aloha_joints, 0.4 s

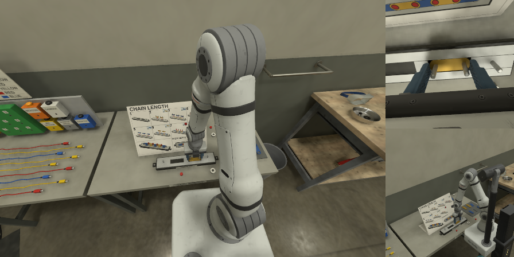R joints -19 23 144 -1 14 17, 356 102 904, 0 0 -100, 4 -100 0, 67. Torso joints 552. Base. Camera 1 144 1580, 64 -5 -77, -8 -100 0
[-0.335, 0.393, 2.509, -0.009, 0.237, 0.300, 0.61, 0.552, 0.000, 0.000, 0.000]

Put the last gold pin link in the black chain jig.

[-0.335, 0.333, 2.508, -0.007, 0.297, 0.289, 0.69, 0.553, 0.000, 0.000, 0.000]
